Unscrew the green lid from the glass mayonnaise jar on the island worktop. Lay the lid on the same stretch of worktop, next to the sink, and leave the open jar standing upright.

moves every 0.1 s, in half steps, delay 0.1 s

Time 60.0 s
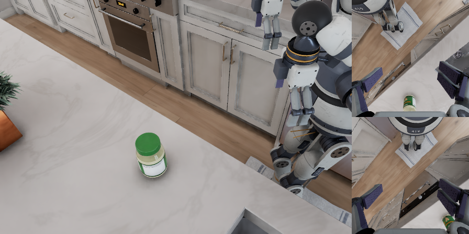C548 R557633450500600500508500400120e586603504 L557633376500600500508500400120e611609354

hold
L497500499502498499500
L495502498504496499500
L490504497506494498500
L489504498508492497500
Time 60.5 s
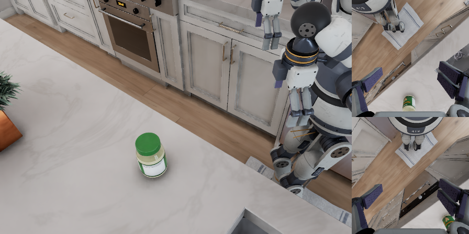C548 R557633450500600500508500400120e586603504 L556634375500600502510502401120e611609354

L488504496510488498500
L486504497512486498500
L483506495516484496500
L477506496518482496500
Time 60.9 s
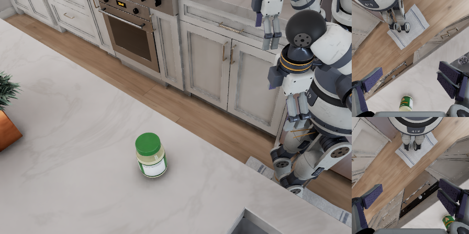C548 R557633450500600500508500400120e586603504 L553635375502599512521511403120e608611353

L474506493518480496500
L473506495519480495500
L471508496521478494500
L470510494523476494500
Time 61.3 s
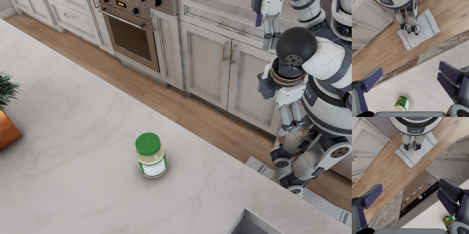C548 R557633450500600500508500400120e586603504 L548636374503597525534522408120e605613353

L469510492523474494500
L469510492523474494500
L469512492525474493500
L469512492526474495500
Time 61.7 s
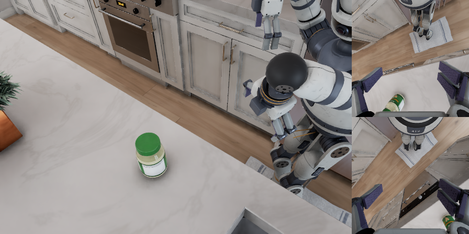C548 R557633450500600500508500400120e586603504 L540638372502590544554536424120e599617351

L467512493524474495500
L467512493523474494500
L467512491523474494500
L469512490523474494500
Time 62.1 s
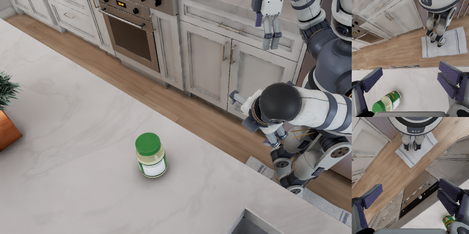C548 R557633450500600500508500400120e586603504 L533641370496581559568545443120e596622348

L469514490524474495500
L469514490524474495500
L467514491525474493500
L467516491525474493500
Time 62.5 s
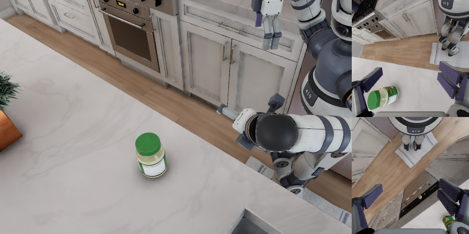C548 R557633450500600500508500400120e586603504 L527644368487569571580550466120e595627345

L467518493524474495500
L467518493524474495500
L467516491523474494500
L466518489525472493500
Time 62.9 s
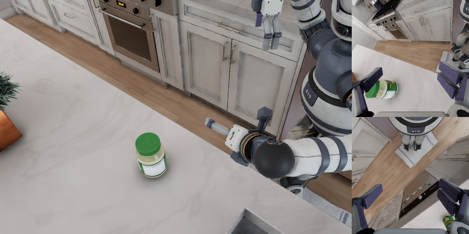C548 R557633450500600500508500400120e586603504 L520647367477558578586550487120e595631341

L467520491526474495500
L469520490524474495500e514530474
L468520488523474494500
L468520488523474494500
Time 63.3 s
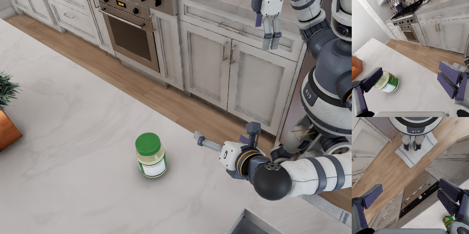C548 R557633450500600500508500400120e586604504 L513651365464545582588545513120e597636337

L467522491524474495500
L468522488524472495500
L468524488523472494500
L468526488523474494500
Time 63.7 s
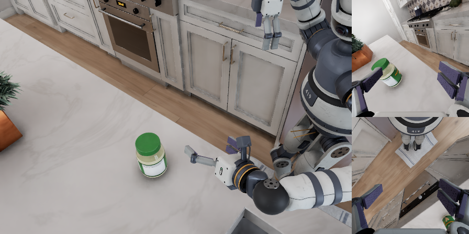C548 R557633450500600500508500400120e586604504 L505656362449532580584535540120e600643332

L466526489524474495500
L466526489526474495500
L468524488523474494500
L471524490521474494500
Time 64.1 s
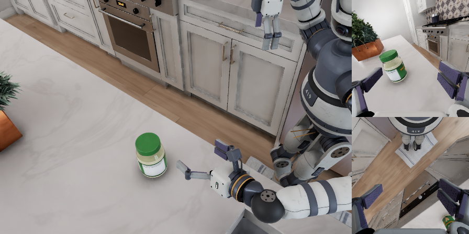C548 R557633450500600500508500400120e586604504 L499661360437522575578524558120e601646330

L473522491519476495500
L476522492519480495500
L480518492518482496500
L481516494514484497500
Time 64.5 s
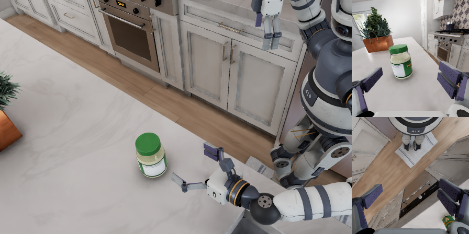C548 R557633450500600500508500400120e586604504 L493666358425513565566509574120e602651329

L483512495512486498500
L485512495510488498500
L488508496509490497500
L490506497508492497500
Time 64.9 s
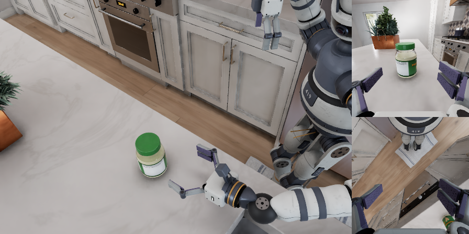C548 R557633450500600500508500400120e586604504 L490669357420510560560503580120e602653328

hold
hold
L498500501500498500500
L494502502
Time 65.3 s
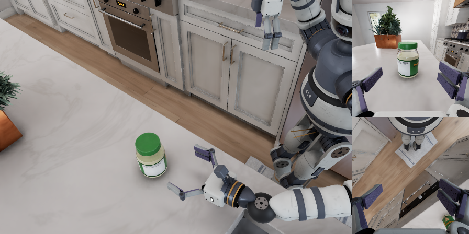C548 R557633450500600500508500400120e586604504 L489669356419509557558500582120e602653328

L491502505
L484504508
L477504513
L471506515
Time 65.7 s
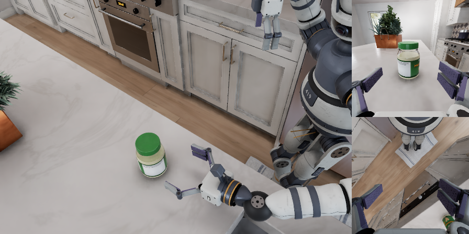C548 R557633450500600500508500400120e586604504 L486670358419509557558500582120e600653329

L466508517
L464510518
L464508518
L465506520
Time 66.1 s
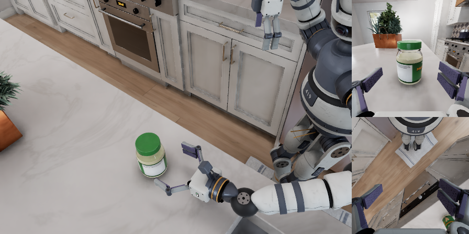C548 R557633450500600500508500400120e586604504 L479672361419510558558500582120e593654333

L465506521
L466508523
L468506523
L468508523
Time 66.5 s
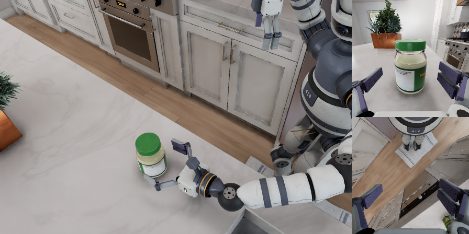C548 R557633450500600500508500400120e586604504 L471673366419510558558500581120e585655338

L468508523
L471510519
L478506517
L485504512
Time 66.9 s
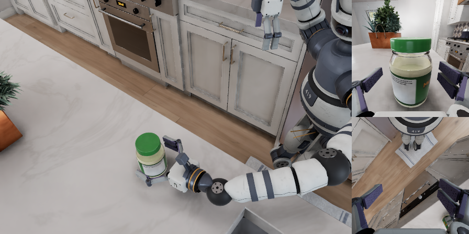C548 R557633450500600500508500400120e586604504 L465675371419510558558500582120e578658345

L488502507
L493502505
hold
L500500500
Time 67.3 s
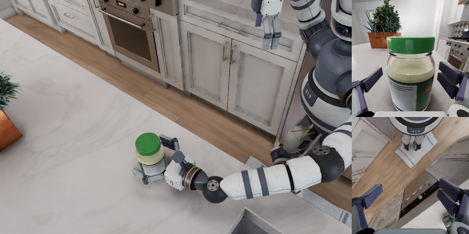C548 R557633450500600500508500400120e586604504 L463675372419510557558500582120e576658347

hold
L500500500500500500460
L500500500500500500460
L500500500500500500460
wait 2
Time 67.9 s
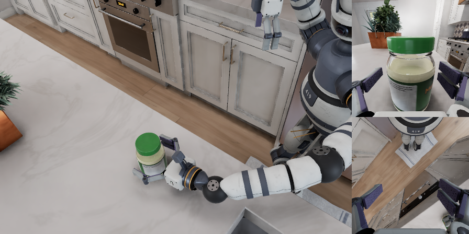C548 R557633450500600500508500400120e586604504 L463675372419509557558500582115e576658347

L500500500500500500460
L500500500500500500490
L500500500500500500490
L500500500500500500490
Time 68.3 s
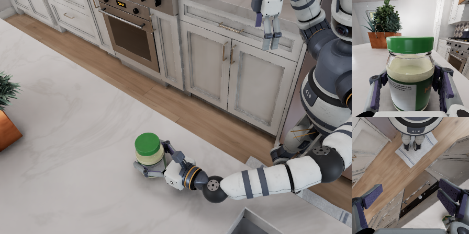C548 R557633450500600500508500400120e586604504 L463675372418509557557500582081e576658347

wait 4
L502494499
L502486499
L503476501
L506466504
L513468512
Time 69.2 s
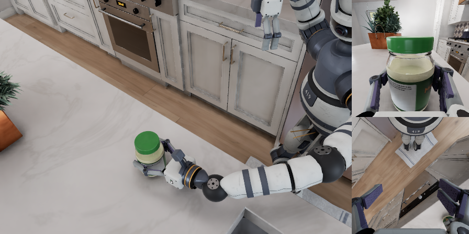C548 R557633450500600500508500400120e586604504 L463673372418510557557500582081e576657346

L521470518500502500500
L529472526501504502500
L535478530500506500500
L540484539502508499500
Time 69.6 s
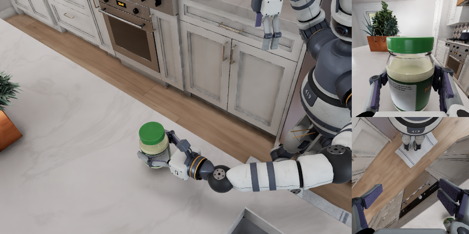C548 R557633450500600500508500400120e586604504 L468667376419509558558501581081e581652343

L541488540502510499500
L542492544500512500500
L543492546500516500500
L543494548500518500500
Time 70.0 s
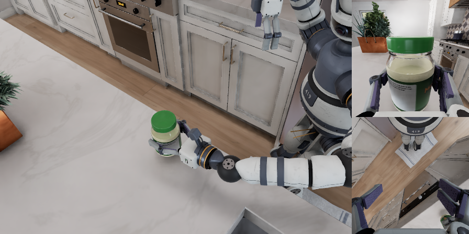C548 R557633450500600500508500400120e586604504 L476665385423509563564500577081e586650339

L543496548500518500500
L543500548500518500500
L545500545500520500500
L544498543500522500500e505504496
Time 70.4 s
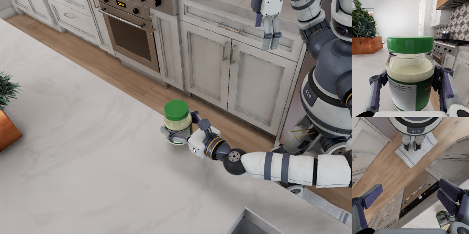C548 R557633450500600500508500400120e586604504 L486665395432509573573500568081e589648337

L543500546500522500500
L543502548500522500500
L545506547500524500500
L544504543500524500500
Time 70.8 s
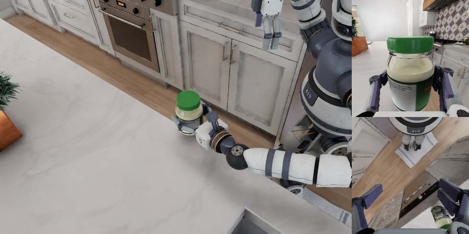C548 R557633450500600500508500400120e586603504 L495666405444509582583500556081e590649336

R499500498 L544502543500524500500
R495502498 L545502545500524500500
R490506497500500500494 L545504545500522500500
R485512495 L542506544500522500500
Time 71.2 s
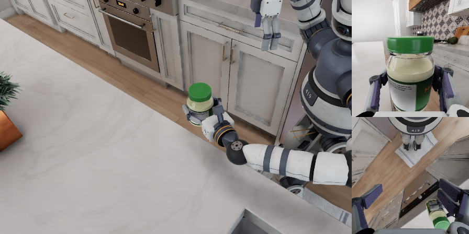C548 R556634450500600500508500400120e586604504 L504667414459509591591500541081e589649337

R482514492500500500489 L544506543500522500500
R477516489 L543508542500520500500
R474516488500500500485 L545510541500518500500
R472518489 L545510541500518500500
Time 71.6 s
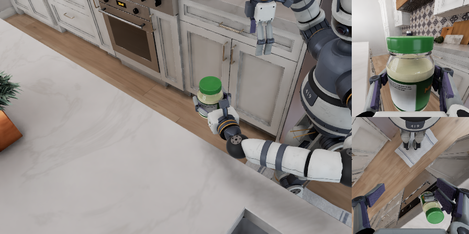C548 R551637448501600500508500400104e584605502 L513669423473509596596500527081e588649338

R472518487499500503496 L547508540500518500500
R469520486 L545508541500516500500
R469520486 L545510541500514500500
R470520488500500500497 L542510540500512500500
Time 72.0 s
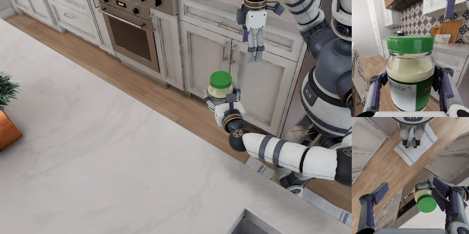C548 R545641445500600500508500400101e580607498 L523672432485509598599500515081e586649339

R471518490500500500495 L539506537500510500500
R472518489 L533506532
R477516489 L529506527500504500500
R481514490 L525506521500504500500
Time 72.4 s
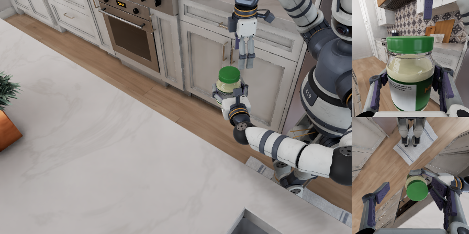C548 R539645442501600500508500400096e577611493 L530674440490509599599500510081e585650340

R485510493 L521506518
R488508496 L518506513
R491506499 L512504510
R496502500
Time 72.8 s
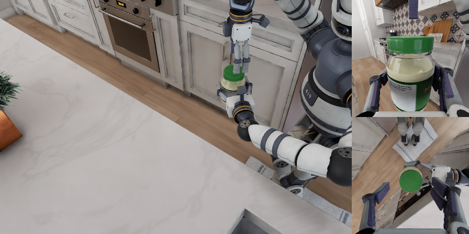C548 R535647441501600500508500400096e575613491 L534676444492509599600500508081e584651340

hold
hold
hold
R500502500
R500506500
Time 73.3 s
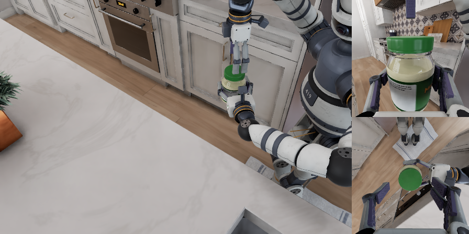C548 R535647441500600500508500400096e575613491 L535676444492509599600500508081e584651340

R500512500e493504509
R500518500500500500503
R500522500
R500518500500500500494
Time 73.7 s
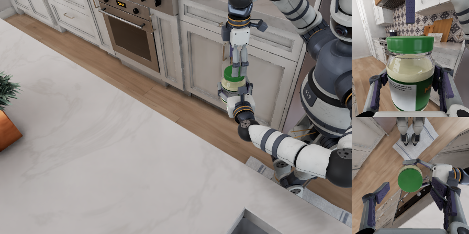C548 R535651441500600500508500400098e574614493 L534676444492509599600500508081e584652340

R500524500500500500500
R500526500500500500489
R500522500
R501518502
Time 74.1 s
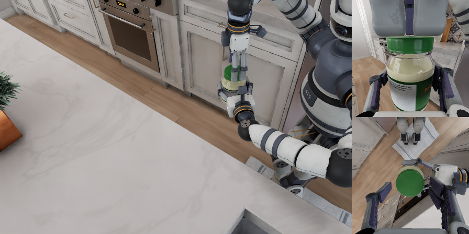C548 R535656441500600500508500400086e573614494 L535676444492509599600500508081e584652340

R501514502
R500510500
hold
hold
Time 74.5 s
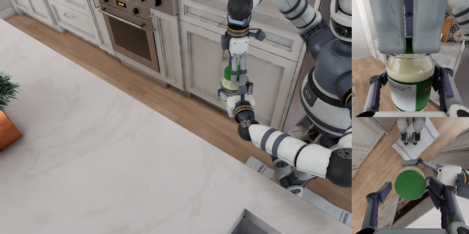C548 R534658441500600500508500400087e572614495 L535676444492509599600500508081e584652340

hold
R500500500500500500491
R501502502500500500460
R501502502500500500460
R501500502500500500460
R500498500
hold
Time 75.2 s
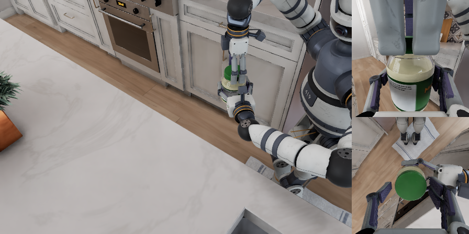C548 R534659441500600500508500400087e572614496 L535676444492509599600500508081e584652340

hold
hold
R502500499500500500460
R501500502500500500490
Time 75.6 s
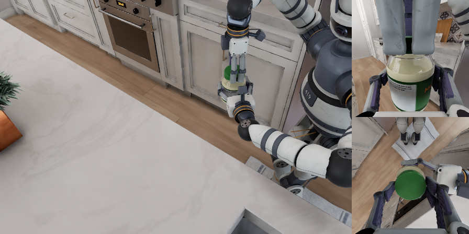C548 R534658441500600500508500400070e572614496 L535676444492509599600500508081e584652340

R501500502500500500490
R501500502500500500490
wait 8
R502500499
hold
hold
hold
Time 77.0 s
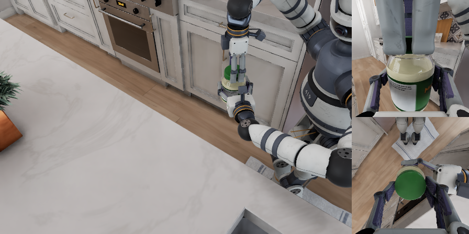C548 R534658441500600500508500400070e572614496 L535676444492509599600500508081e584652340

R500500500
hold
hold
hold
L502496499
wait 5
R500502500501494502500
R500500500501480502500
R502500499500470500500
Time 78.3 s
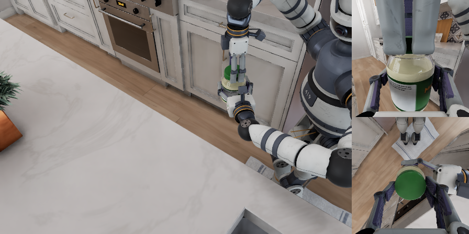C548 R534658441500600500509500400070e572614496 L535676444491509599600500509081e584652340

R502500499500464500500
R500500500500464500500
R500500500500464500500
R501500502500464500500
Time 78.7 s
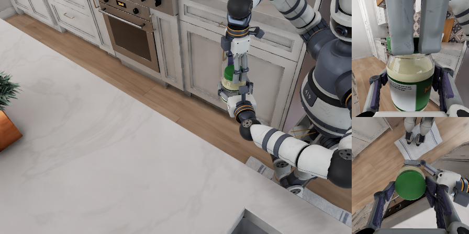C548 R534658441500600500533500406070e571615496 L535676444490509599599500510081e585652339

R503500501501466502500
R502500499501466502500
R500500500500468500500
R500500500500468500500
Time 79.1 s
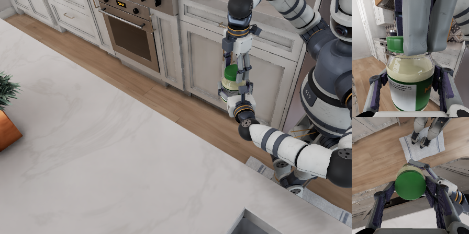C548 R535658441500600500552500415070e571615496 L535676444491509599600501509081e584652340

R500500500500468500500
R500500500500468500500
R500500500500470500500
R501500502501470502500
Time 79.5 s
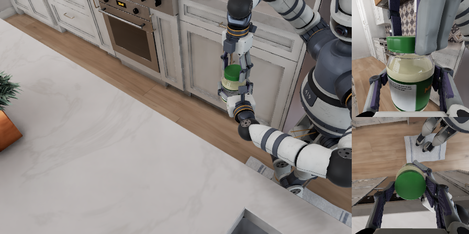C548 R535658441501600500573500432070e570617497 L535676444491509599600500509081e584651340

R503500501501468502500
R502500499500468500500
R500500500500470500500
R500500500500476500500
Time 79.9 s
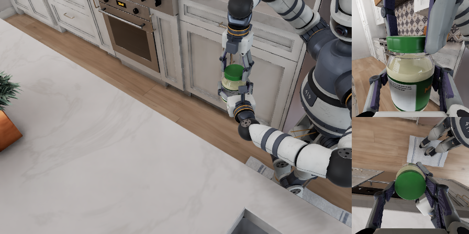C548 R535658441500600500585500448070e569617497 L535676444492509599600500508081e584651340

hold
hold
hold
R500500500500488500500
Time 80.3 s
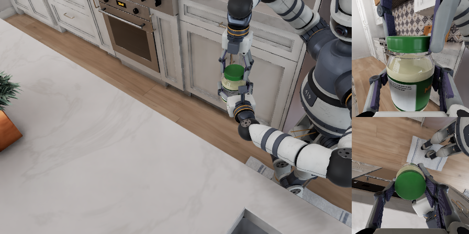C548 R535658441500600500590500457070e569617497 L535676444492509599600500508081e584651340

R502500499500470500500
R502500499500458500500
R503500501500454500500
R501500502500452500500
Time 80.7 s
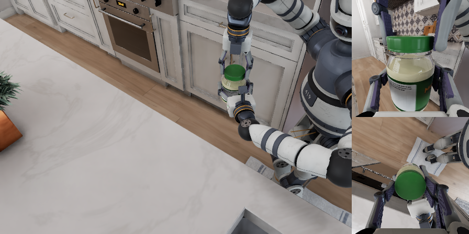C548 R535658441500600500598500478070e568618497 L535676444492509599600500509081e584651340

R500500500500452500500
R500498500500464500500
R502500499500482500500
hold
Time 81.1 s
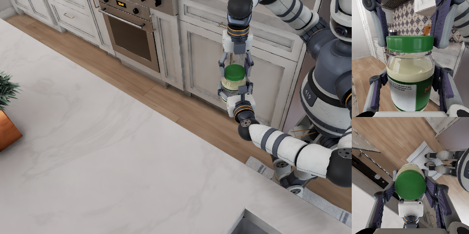C548 R535658441500600500600500507070e567619497 L535676444491509599600500509081e584651340

hold
hold
R500500500500500500517e529472491
Re557446477
hold
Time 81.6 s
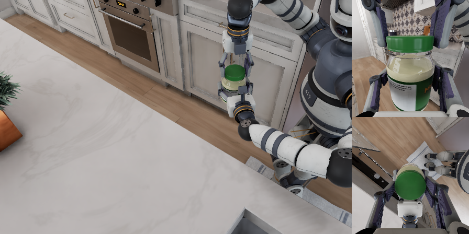C548 R535658441500600500600500509070e573613495 L535676444492509599600500508081e585651340

hold
R498498501
hold
hold
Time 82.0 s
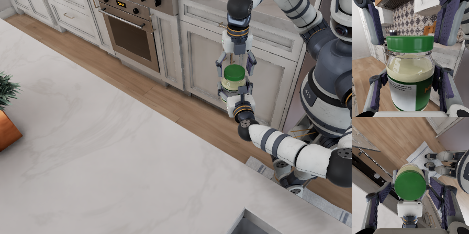C548 R535658441501600500600499509087e575612494 L535676444492509599600500508081e584651340

hold
hold
hold
hold
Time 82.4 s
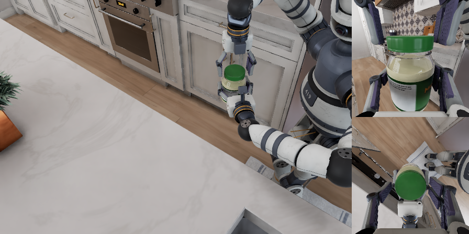C548 R535658441500600500600500509087e575612494 L535676444492509599600500508081e584651340

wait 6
R500500500500500500460
R502500499500500500460
R502500499500500500460
hold
hold
R501500502500500500460
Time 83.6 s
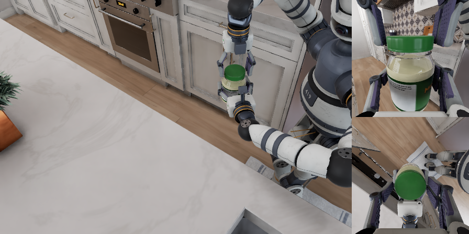C548 R535658440500600500600500509070e575612494 L535676444492509599600500508081e584651340

R501500502500500500490
R500500500500500500490
R500500500500500500490
hold
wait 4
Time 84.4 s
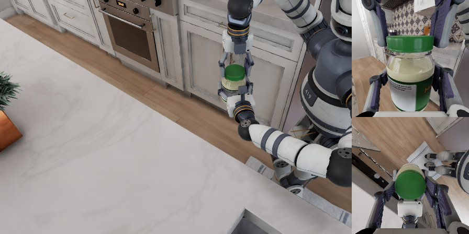C548 R535658441500600500600500509070e575612494 L535676444492509599600500508081e584651340

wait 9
R500500500501494502500
R500500500501482502500
R500500500500472500500
R500500500500468500500
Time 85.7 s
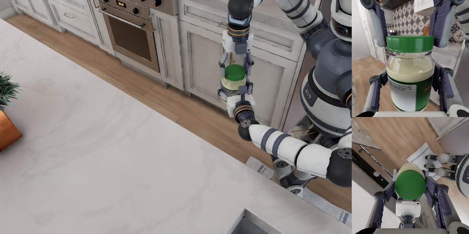C548 R535658441500600500599500517070e574612494 L535676444491509599600500509081e584651340

R500500500500468500500
R502500499500468500500
R500500500501468502500
R501500502501468502500
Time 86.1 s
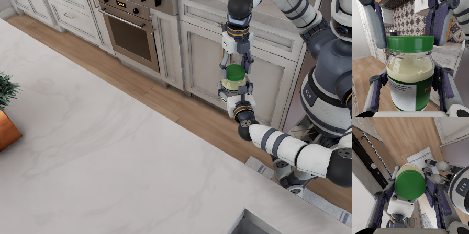C548 R535658440500600500592500540070e573613495 L535676444491509599600500509081e584651340

R501500502500470500500
R500500500500470500500
R500500500500468500500
R502500499501468502500
